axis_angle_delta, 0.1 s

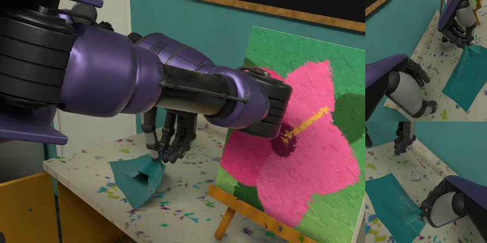R 612 167 129, -14 0 -99, 99 7 -14, 0, tips 26 69 218, 37 92 220, 6 87 219, -22 88 212, -48 91 191. L 699 439 176, 1 0 -100, -71 71 -1, 70, tips 26 -34 217, 37 -130 220, 7 -130 219, -22 -131 213, -48 -135 191. Camera -277 -1143 824, 56 75 -36, 80 -60 -2

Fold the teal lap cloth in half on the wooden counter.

right position: 0.6 0.1 0.4; rotation: -0.30 -0.95 0.04 1.2; thumb: 0.1 1.6 -0.5; index: -0.1 -1.0 -0.4; middle: 0.0 -0.4 -0.2
left position: 0.0 0.0 0.0; rotation: 0.44 -0.88 0.15 0.1; gripper: 7.0; index: 0.0 0.1 0.0; middle: 0.0 0.0 0.0; ring: 0.0 0.0 0.0; little: 0.0 0.0 0.0
